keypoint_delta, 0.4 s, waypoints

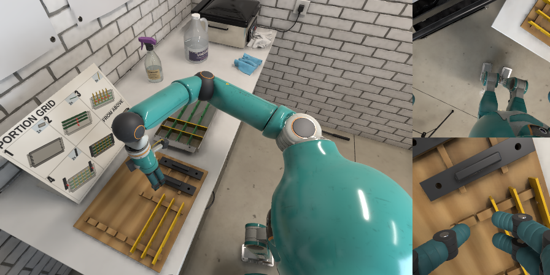R -155 609 310, 7 100 -5, 70 -9 -71, 20, tips 0 -19 145, 12 18 146, -12 18 146. L -40 375 -48, 0 100 0, -9 0 100, 126, tips 0 75 145, 12 -74 147, -12 -74 147. Base. Camera 730, 2 79 62, 100 -2 0

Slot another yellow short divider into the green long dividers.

R476517390491500494515499514t500500500i500499500m500500500 L500500500500500500500500500
